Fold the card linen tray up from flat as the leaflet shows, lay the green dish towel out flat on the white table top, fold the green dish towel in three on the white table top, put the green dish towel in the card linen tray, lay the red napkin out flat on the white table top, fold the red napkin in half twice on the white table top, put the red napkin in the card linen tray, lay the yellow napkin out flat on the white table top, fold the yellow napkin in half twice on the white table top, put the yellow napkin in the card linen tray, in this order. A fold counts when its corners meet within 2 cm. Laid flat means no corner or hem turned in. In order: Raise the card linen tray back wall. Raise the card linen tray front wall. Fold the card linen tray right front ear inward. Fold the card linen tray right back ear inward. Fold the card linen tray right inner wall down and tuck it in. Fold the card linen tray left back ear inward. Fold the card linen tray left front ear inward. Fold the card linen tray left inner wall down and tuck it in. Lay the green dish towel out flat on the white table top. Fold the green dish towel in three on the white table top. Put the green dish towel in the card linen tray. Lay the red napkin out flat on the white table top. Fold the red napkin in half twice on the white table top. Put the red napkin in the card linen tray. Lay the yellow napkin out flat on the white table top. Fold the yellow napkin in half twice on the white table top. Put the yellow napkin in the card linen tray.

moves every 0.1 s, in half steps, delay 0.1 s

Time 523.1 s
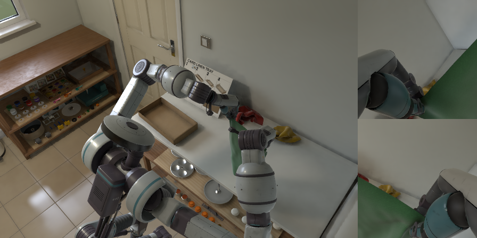C545 R576756457507598519575482564000t519547654i531561654m506561654e548784346 L548756506517598513407520470000t521447654i531434656m505439655e441736580

R542500459495484491500 L513500439500488500500e538470444
R539500462497484492500 L511500442500488500500
R537500462497486492500 L512502444502488500500
R535502466497486492500 L512502448502488500500
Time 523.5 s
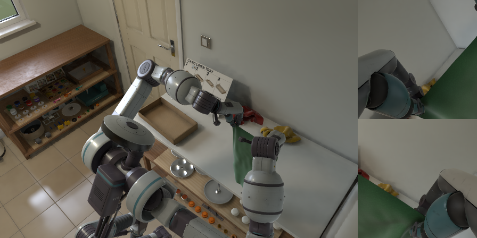C545 R584756449510598517566480572000t519547654i531561654m506561654e544787341 L550756493516598514410520462000t521447654i531434656m505439655e449730569

R532502469495488493500 L513500452502488500500
R530502471495488493500 L511500454500490500500
R526500474495488493500 L511500454500490500500e522478448
R528500473497488492500 L511498454502490500500e509462442
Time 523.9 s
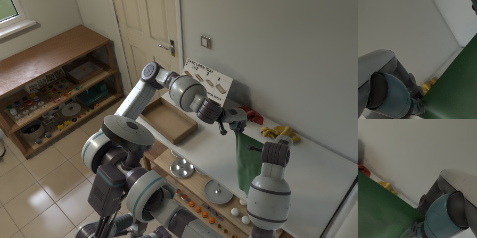C545 R591757442514598515558480579000t519547654i531561654m506561654e542789339 L553756483514598516413520455000t522447654i531434656m505439655e455726558

R527500476497488494500 L511498454502490500500e501454437
R527502476497490494500 L511500454502490500500e505464441
R525500478497490494500 L510500460500492500500e513480450
R518500487497494496500 L507500477
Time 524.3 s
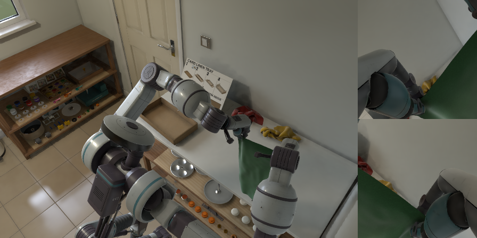C545 R597757437517598514550479584000t519547654i531561654m506561654e541790338 L555756474513597518417521449000t522447654i531434656m505439655e457718545

L503500491500498498500
hold
hold
hold
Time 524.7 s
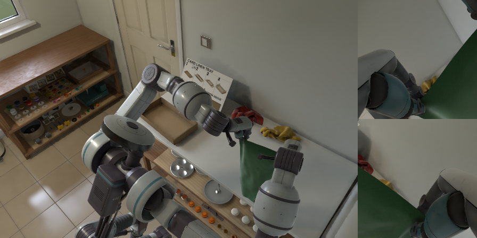C545 R598757437518597514549479585000t519547654i531561654m506561654e541790337 L556756472513597519418521447000t522447654i531434656m505439655e458717541

hold
R501500496
L502500498
hold
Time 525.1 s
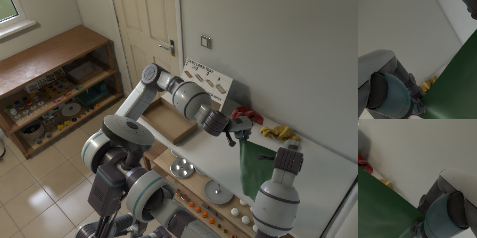C545 R598757436518597514549479585000t519547654i531561654m506561654e540790337 L556756472513597519418521448000t522447654i531434656m505439655e458717542

hold
hold
hold
hold
